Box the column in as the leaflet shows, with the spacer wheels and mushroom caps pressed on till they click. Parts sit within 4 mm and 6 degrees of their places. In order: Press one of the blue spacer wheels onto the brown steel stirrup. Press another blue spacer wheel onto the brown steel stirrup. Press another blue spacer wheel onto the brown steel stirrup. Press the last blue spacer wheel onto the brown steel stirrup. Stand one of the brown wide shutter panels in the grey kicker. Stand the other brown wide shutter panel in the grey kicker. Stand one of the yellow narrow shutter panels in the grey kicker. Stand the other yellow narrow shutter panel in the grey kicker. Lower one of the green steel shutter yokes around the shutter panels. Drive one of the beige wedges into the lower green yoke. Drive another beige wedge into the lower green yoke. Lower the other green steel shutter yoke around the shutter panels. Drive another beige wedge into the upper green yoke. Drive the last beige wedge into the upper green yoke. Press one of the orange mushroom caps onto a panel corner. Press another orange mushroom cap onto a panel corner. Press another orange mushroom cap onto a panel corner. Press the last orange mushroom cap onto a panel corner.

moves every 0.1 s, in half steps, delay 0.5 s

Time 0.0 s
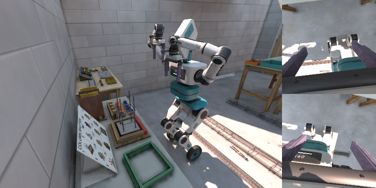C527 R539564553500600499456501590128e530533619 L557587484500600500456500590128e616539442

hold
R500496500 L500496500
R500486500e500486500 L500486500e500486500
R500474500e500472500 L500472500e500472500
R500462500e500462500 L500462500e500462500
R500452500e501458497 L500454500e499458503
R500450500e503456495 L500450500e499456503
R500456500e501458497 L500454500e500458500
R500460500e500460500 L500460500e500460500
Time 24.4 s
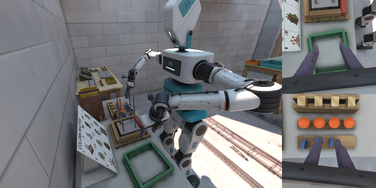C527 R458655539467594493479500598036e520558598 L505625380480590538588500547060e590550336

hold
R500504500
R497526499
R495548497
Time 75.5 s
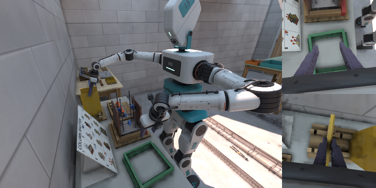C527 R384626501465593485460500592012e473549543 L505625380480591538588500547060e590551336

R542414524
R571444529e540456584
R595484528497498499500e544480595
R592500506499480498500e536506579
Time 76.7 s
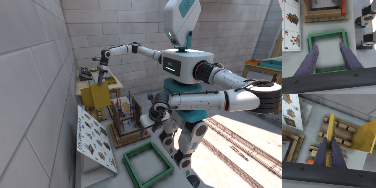C527 R410603500472593475434500575012e485538566 L505625380480590538588500547060e590551336

R529502442501444502500
R536504423498456501500
R540504403498466501500e477500436
R542506391501470502500e480494425
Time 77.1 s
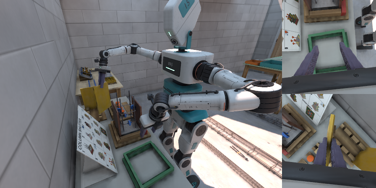C527 R416604488486593465408501538012e481540560 L505625380480591537588500547060e590551336

R544506389501472502500e482498420
R546506390500472500500e485506415
R547504392498472501500e488510411
R551504393498472501500e496506411
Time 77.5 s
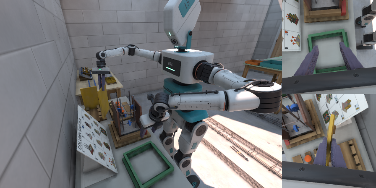C527 R423605473500593462400501501012e476541549 L505625380480591537588500547060e590551336

R557500393498470501500e502502405
R562498393500468500500e511508398
R564496395500466500500e520512393
R568500400498462501500e528512392
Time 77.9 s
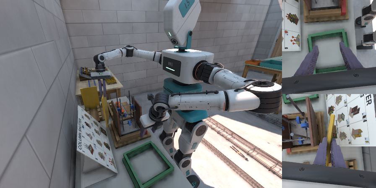C527 R433607448509593464402501479012e472542529 L505625380480591537588500547060e590551336

R571504409499458503500
R576504437499454503500
R582504467498450501500
R577500496498446501500
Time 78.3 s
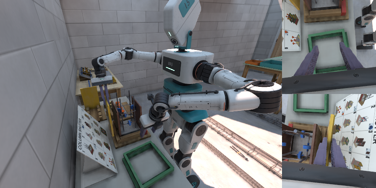C527 R445607423517593467410501456012e474544506 L505626380480591537588500547060e590551336

R572500514500444500500
R570500521499442498500e504496488
R568502526499442498500e503494491
R552504536500442500500e501498496
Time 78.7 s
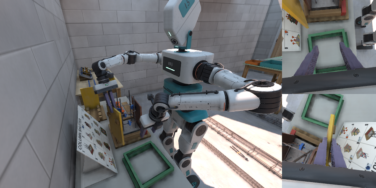C527 R462608406527593474431500428012e481547488 L505626380480591538588500547060e590551336

R533506544500442500500e499498498
R511504545500442500500e503498491
R491504543500442500500e508498485
R483502539500444500500
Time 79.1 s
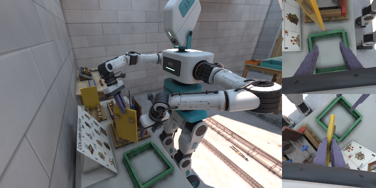C527 R478609408536593488468500405012e482546487 L505625380480590538588500547060e590551336

R485500537500448500500
R488498529500460500500
R492498520500472500500
R495498510500486500500
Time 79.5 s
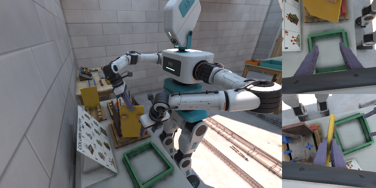C527 R483610417537593505513500401012e483546485 L505626380480591538588500547060e590551336

R499498503500496500500
hold
hold
R497510505502500499500
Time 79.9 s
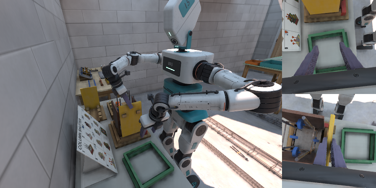C527 R480611424533593517546500411012e483547484 L505625380480591538588500547060e590551336

R495518510
R496514512
R497506511
R499502511
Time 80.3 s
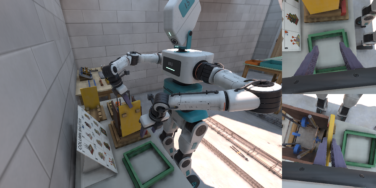C527 R480611425532593519550500413012e483547484 L505625380480591538588500547060e590551336

R499500509
R498498507500502500500
R496498508500508500500
R496498508500512500500
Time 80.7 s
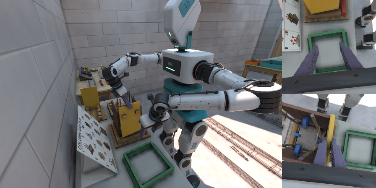C527 R479614427532593519550500414012e482548486 L505625380480590538588500547060e590551336

R497500505502512499500e496494514
R496500506502510499500
R497502503500508500500
R499510503500506500500
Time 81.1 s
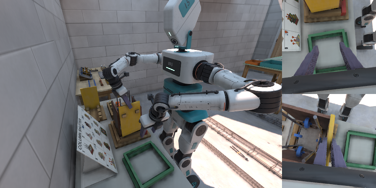C527 R479614429533593518548500412012e480548489 L505625380480590538588500547060e590551336

R498520501
R500530500
R500536500
R501534502
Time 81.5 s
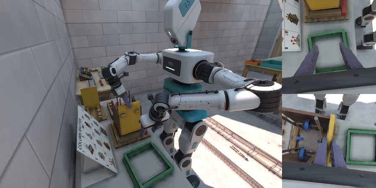C527 R478615430534593516541501409012e479548491 L505626380480590538588500547060e590550336

R501524502
R501512502
hold
hold
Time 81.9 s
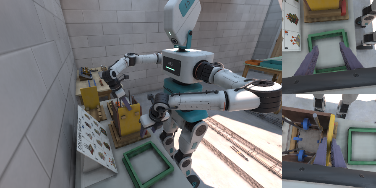C527 R478621431535592516540501408012e479551491 L505625380480591538588500547060e590550336

R500498500
hold
hold
hold
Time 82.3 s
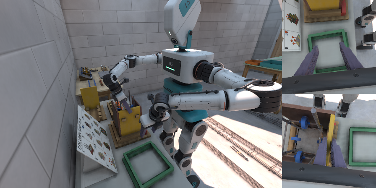C527 R478624431535592515540500408012e478553492 L505625380480590538588500547060e590550336

R500500500500500500514
R499500498500500500513
hold
hold
R499502498
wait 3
R500498500
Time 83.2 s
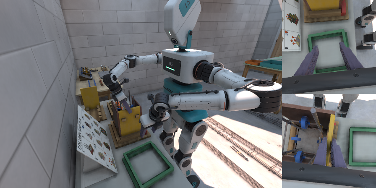C527 R478624431535592516540501408024e479553491 L505625380480591538588500547060e590550336

hold
hold
hold
R501470502
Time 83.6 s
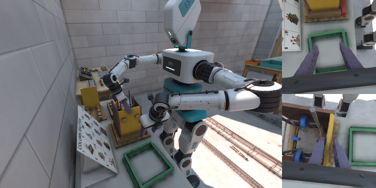C527 R478625430535593515540500408025e479553491 L505625380480591538588500547060e590550336

R499438504500502500500
R494426519500516500500
R485428539501534497500e478462566
R470442569501552496500e469462603
R459456593500566494500
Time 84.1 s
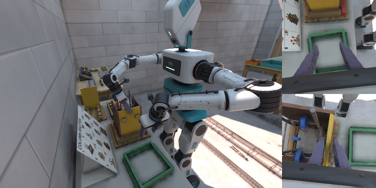C527 R478624431535592516540501408025e479552492 L505625380480591538588500547060e590550336

R456466605499570492500
R456470605499570492500e497492651
R458474602499570492500e514490647
R455474601500570494500
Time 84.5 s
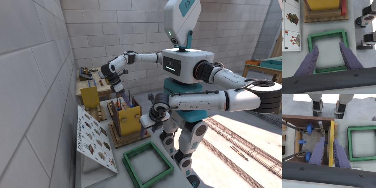C527 R476608437537592509522500403025e474544506 L505625380480590538588500547060e590550336

R446476600498570494500
R434480593498570494511
R418494584498570494500e540510584
R402508572497570497500e532508559
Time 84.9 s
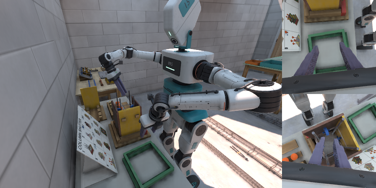C527 R466601460540590486469500405025e474541541 L505625380480590538588500547060e590550336

R392512563497570497500e524510541
R390512557496570499500e516512529
R390514557496570499500e517512526
R389516560496570499500e512506517
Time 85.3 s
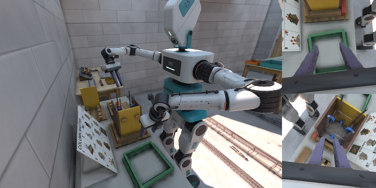C527 R453596482530588464424500435025e483543565 L505625380480590538588500547060e590550336

R385516561496570501500
R383514561497570503500
R384512563495570504500
R385510565496570506500
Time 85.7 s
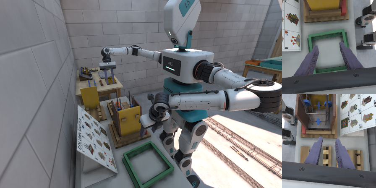C527 R430598496508586450401501484036e487546572 L505625380480590538588500547060e590550336

R384512570497572505500e488498483
R386516571497572505500e480492471
R392524567498568507500
R404530559500562506500
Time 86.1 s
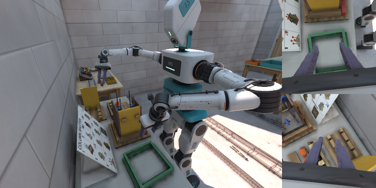C527 R405602511481584450407501538036e487547573 L505625380480590538588500547060e590550336

R437540538501538504500
R471544514501514502500
R490530501
hold
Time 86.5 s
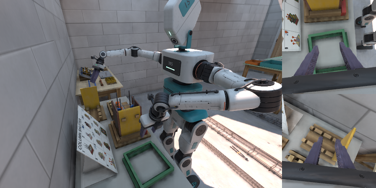C527 R381605527455582465440501580036e483547567 L505626380480591537588500547060e590550336

hold
hold
R499520496
R498540494501498502500
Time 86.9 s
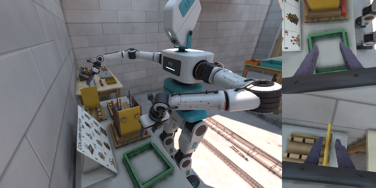C527 R370614534447581477461501592036e479551561 L505625380480591537588500547060e590550336

R498546492
R498542494
R499532496
R500524500500500500464
